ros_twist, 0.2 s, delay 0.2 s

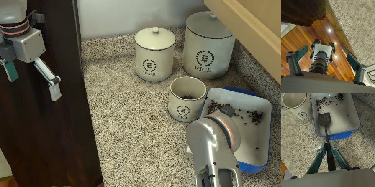R 540 -496 104, 48 8 -87, 17 -99 0, 18. L 418 -31 233, 0 0 -100, 0 -100 0, 144. Camera 39 -581 766, 64 37 -67, 50 -86 0

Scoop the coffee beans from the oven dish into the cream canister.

right_twist: {linear: {x: 0.085, y: 0.015, z: -0.015}, angular: {x: 0.00, y: -0.05, z: 0.00}}
right_gripper: {position: 0.000}
left_twist: {linear: {x: 0.000, y: 0.000, z: 0.000}, angular: {x: 0.00, y: 0.00, z: 0.00}}
left_gripper: {position: 0.144}
